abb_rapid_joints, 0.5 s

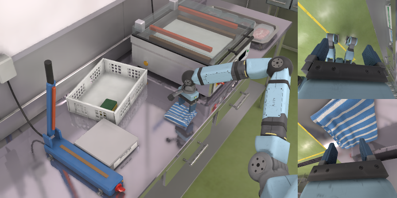R joints 37 129 -66 101 118 -66 -58, 225 -804 908, -1 1 -100, 52 -86 -1, 62. L joints 89 9 -64 86 87 -115 76, 575 -14 1031, 0 0 -100, 0 -100 0, 94. Torso joints 120. Camera 609 420 2071, -11 -74 -66, -99 15 1
T_ROB_R: MoveAbsJ [37.1,128.8,-66.2,101.2,118.2,-66.1,-58.0], vmax, fine, tool0;
T_ROB_R: g_MoveTo 61.5;
T_ROB_L: MoveAbsJ [88.6,8.9,-64.4,85.9,86.6,-115.3,75.9], vmax, fine, tool0;
T_ROB_L: g_MoveTo 94.0;
Set_torso [120.0];

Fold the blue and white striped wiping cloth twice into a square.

T_ROB_R: MoveAbsJ [33.4,131.1,-66.7,103.2,121.3,-62.2,-39.0], vmax, fine, tool0;
T_ROB_R: g_MoveTo 55.6;
T_ROB_L: MoveAbsJ [88.7,8.9,-64.3,85.8,86.6,-115.3,75.9], vmax, fine, tool0;
Set_torso [118.8];
